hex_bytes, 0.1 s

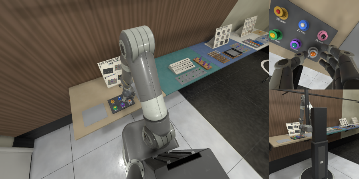R -61 798 454, 0 100 0, 61 0 79, 40, tips 0 -33 176, 30 30 178, 0 31 178, -30 30 178. Base. Camera 871, 0 82 57, 100 0 0

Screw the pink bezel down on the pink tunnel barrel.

84683C8067F47FD54FC848008507E38007D07F18007D17F18007DC7F2800800800
